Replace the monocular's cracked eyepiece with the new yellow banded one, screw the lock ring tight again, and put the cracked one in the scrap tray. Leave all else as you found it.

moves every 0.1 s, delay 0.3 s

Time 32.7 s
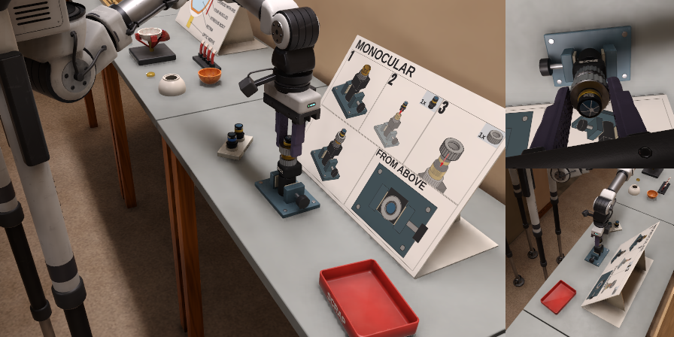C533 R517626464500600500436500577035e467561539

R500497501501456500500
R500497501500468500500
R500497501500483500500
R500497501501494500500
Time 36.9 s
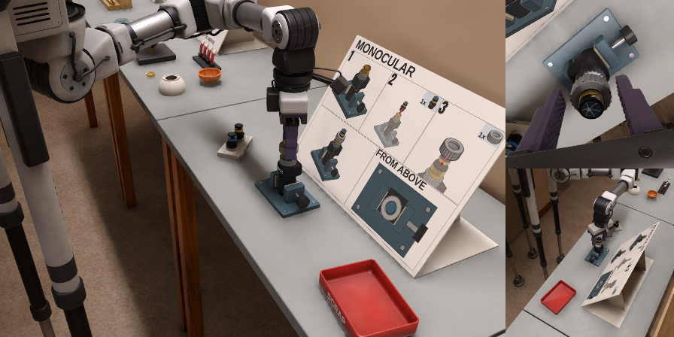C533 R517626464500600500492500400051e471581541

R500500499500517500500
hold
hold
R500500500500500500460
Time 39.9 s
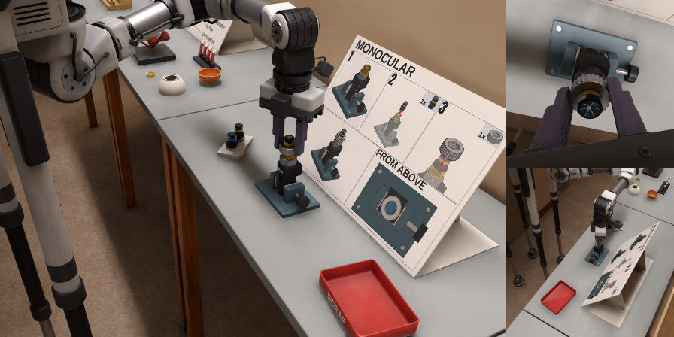C533 R517626464500600500586500449035e469573541

hold
R500500500
hold
hold
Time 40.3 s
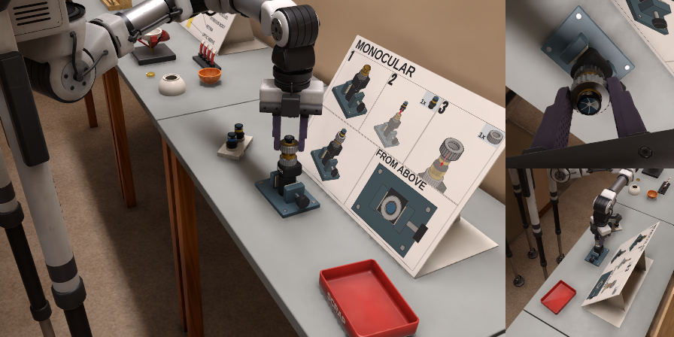C533 R517625464500600500600500492035e469570540

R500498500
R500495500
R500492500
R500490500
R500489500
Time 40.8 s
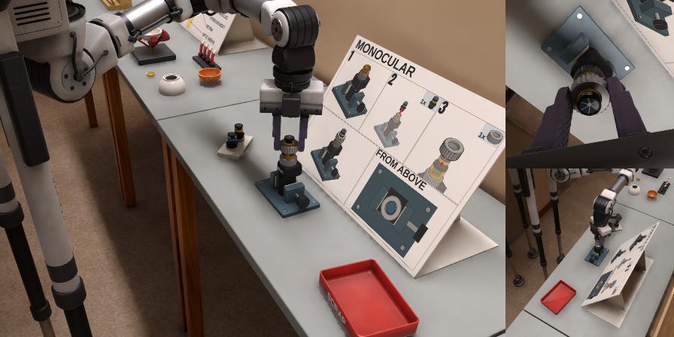C533 R517625464500600500600500492035e469569540

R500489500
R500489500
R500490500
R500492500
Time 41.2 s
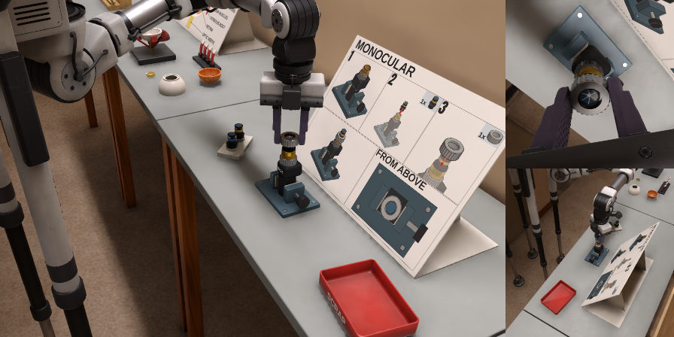C533 R517621464500600500600500492035e468568540

R500493500
hold
hold
hold
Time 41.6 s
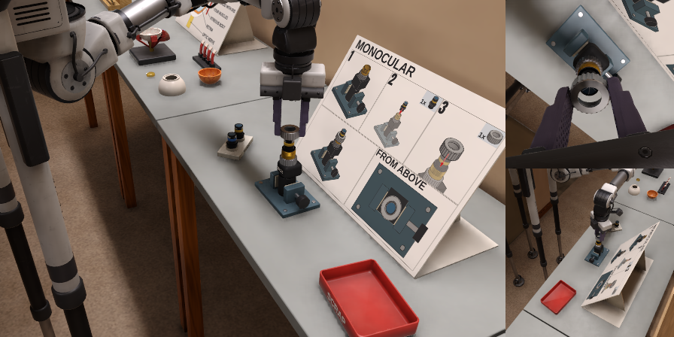C533 R517617464500600500600500492035e468566540

hold
hold
hold
R500501500
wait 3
R496499502
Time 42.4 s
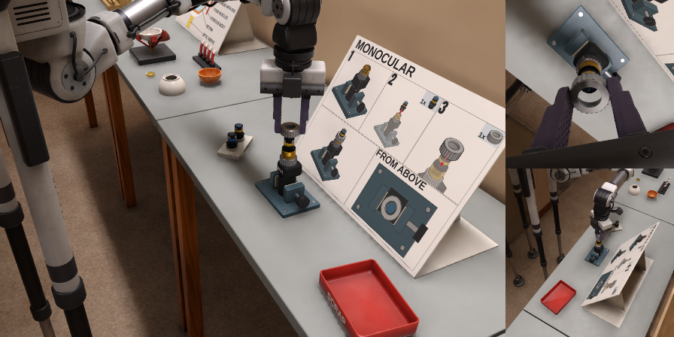C533 R517616464500600500600500492035e468565540

R491499504
R486499507
R482499509
R477499512
R472499513e480504516
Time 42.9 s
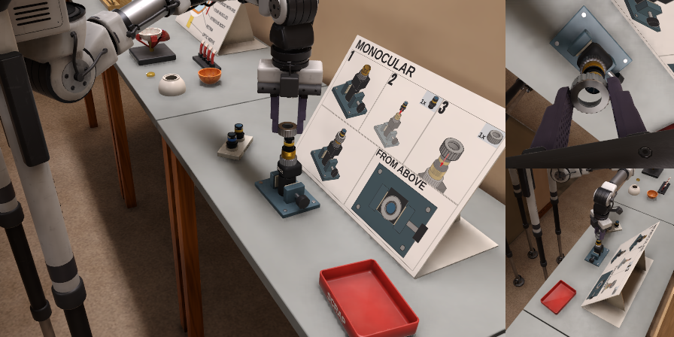C533 R515616465500600500600500492035e467565541

R468501514
R466505515500500501500
R467513516
R470521516
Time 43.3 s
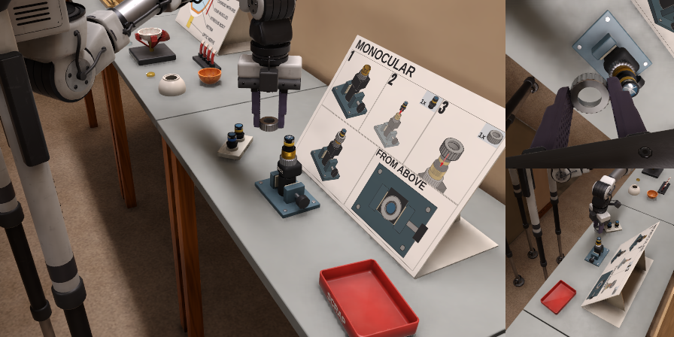C533 R506615469500600500600500492035e459566547

R478530513
R485536509
R490538505
R494537503
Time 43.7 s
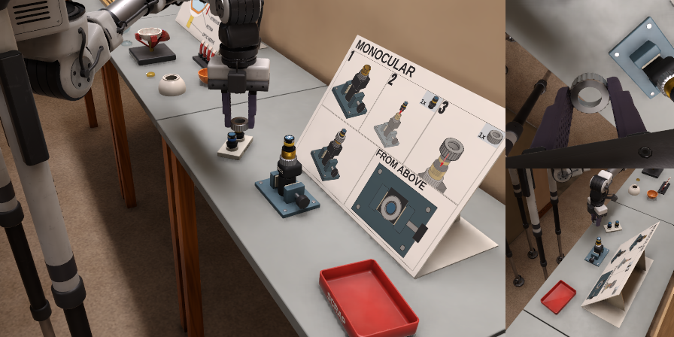C533 R492620476500600500600500492035e447570555

R496535502
R498533501
R499528501
R500523500
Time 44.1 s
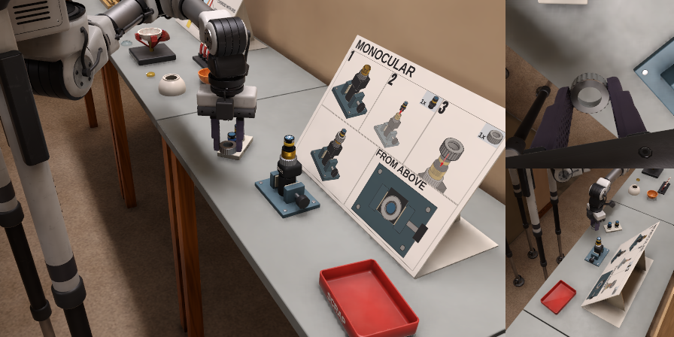C533 R487637479499600500600501492035e443577558

R501517500
R501512499
R500506500
hold
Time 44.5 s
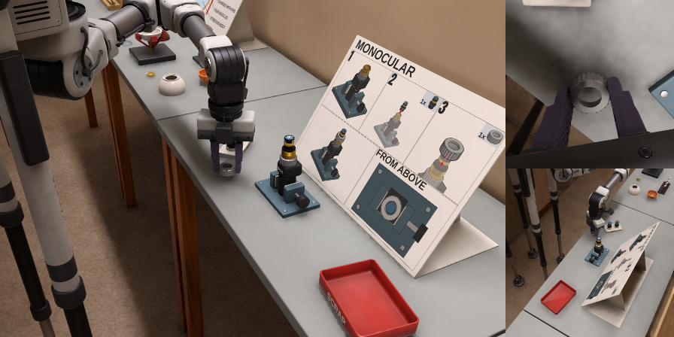C533 R486649480499600500600501492035e443583559

hold
R500501500500500500516
hold
hold
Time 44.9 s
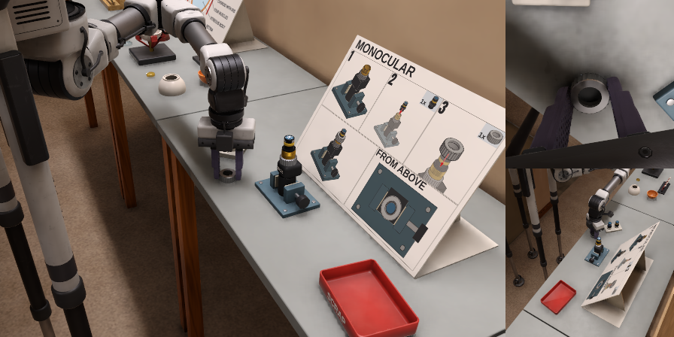C533 R486652479500600500600500492035e444585559

hold
hold
hold
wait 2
R499494500
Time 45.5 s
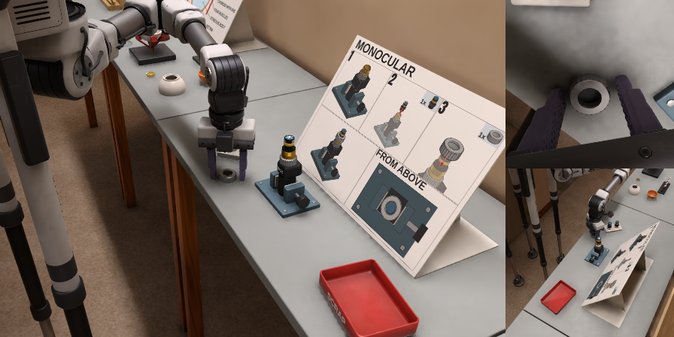C533 R487652479500600500600500492051e444585559

R499487499
R500480499
R501474500
R502467500e499487499
R503462499
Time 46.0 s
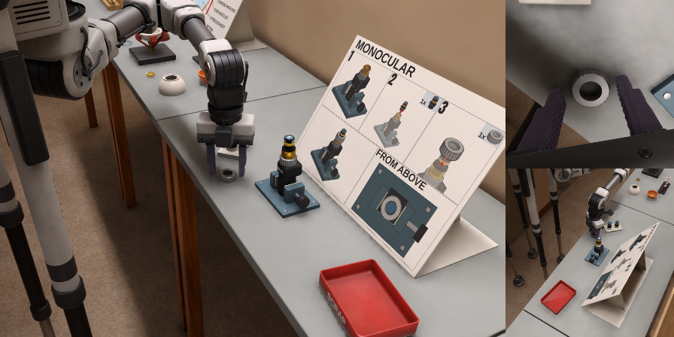C533 R486649479500600500600500492051e444583559

R505458498
R509455496500500500503
R517455491
R525458487500500500495
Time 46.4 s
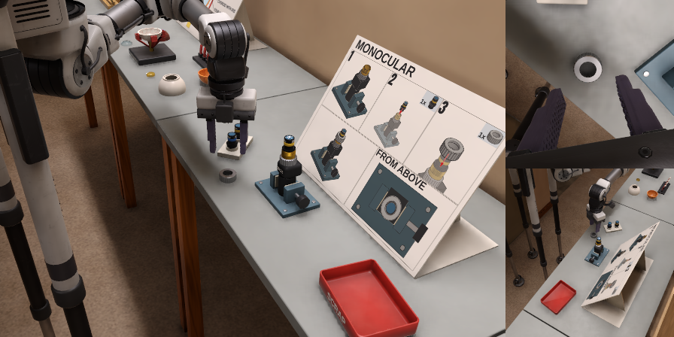C533 R487634479500600500600500492051e443577558

R533467483
R538477481500500500492
R540488480
R538496482500500500492
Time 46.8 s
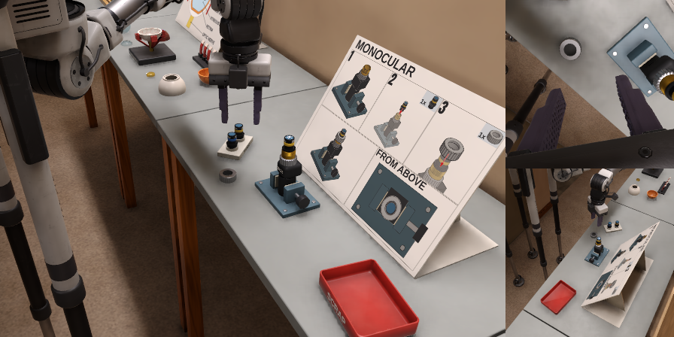C533 R495615475500600500600500492054e449567554

R532505485
R524511489
R514514493
R507512497
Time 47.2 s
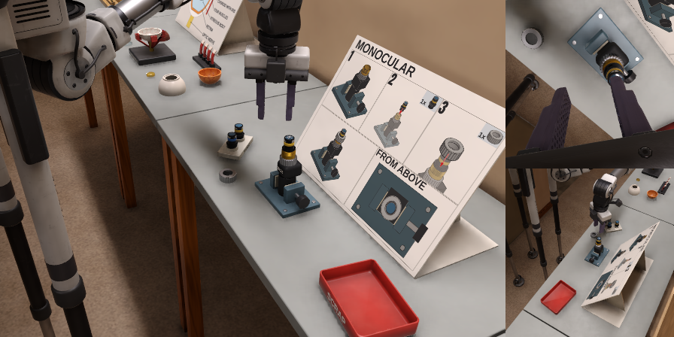C533 R512611466499600500600501492040e463563544

R503507499
R501502500
hold
hold
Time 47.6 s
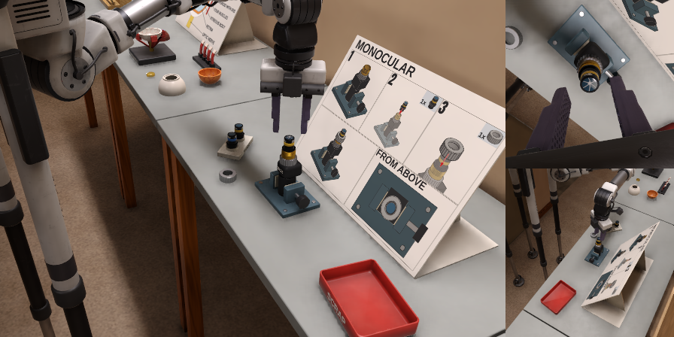C533 R517616464500600500600500492040e468565540

R500505500500500500503
R500510501500500500495
R500513501
R499514500500500500493
R500513500500500500504
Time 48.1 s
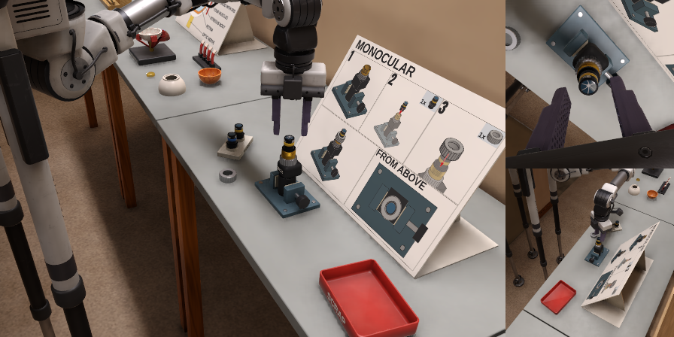C533 R517617464500600500600500492040e468566540

R500511500
R500506500
hold
hold
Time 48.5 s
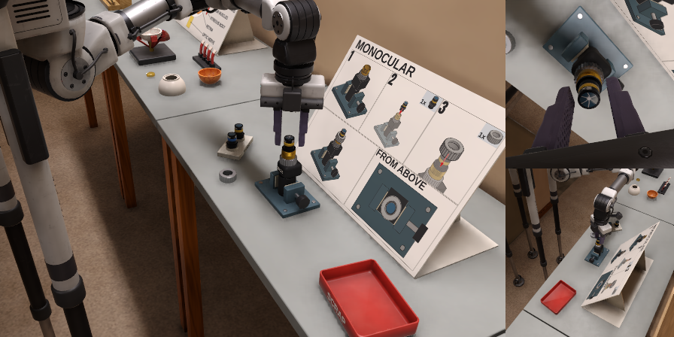C533 R517623464500600500600500492033e469568540

R500500500500500500467
hold
hold
hold
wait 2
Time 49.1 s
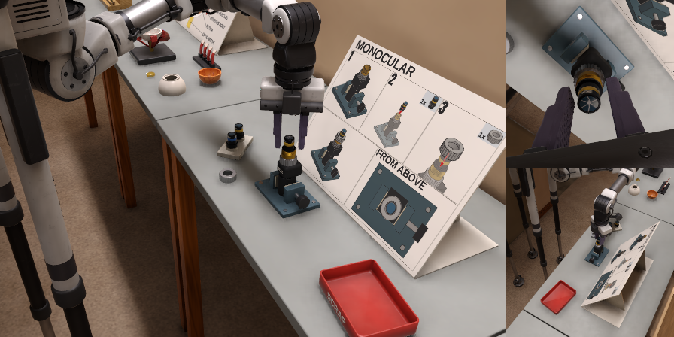C533 R517624464500600500600500492033e469569540

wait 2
R501499500
R501497500
R501495500
R500494500
R500493500
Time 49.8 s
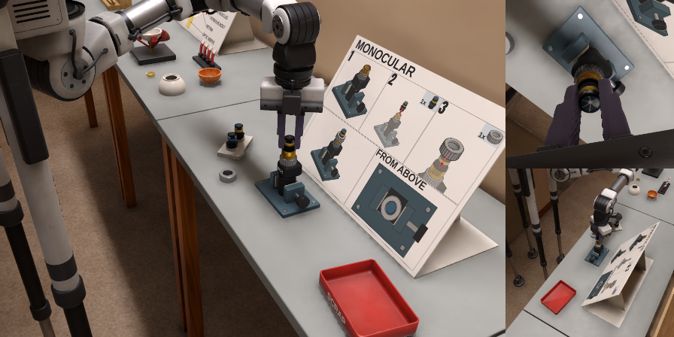C533 R517624464499600500600501492018e469569540

R500492499
R500491500
R500490500
R500489500
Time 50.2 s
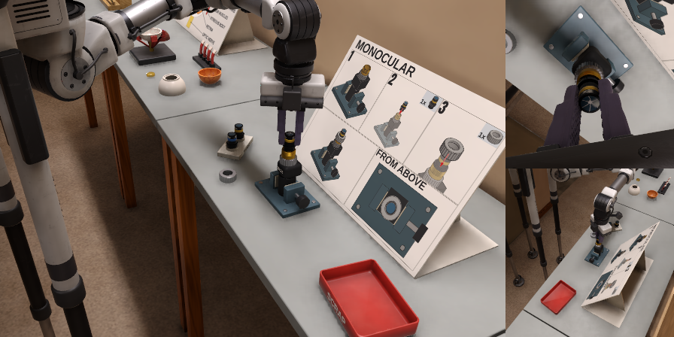C533 R517621464500600500600500492018e469568540

R500489500
R500491500
R500493501
hold
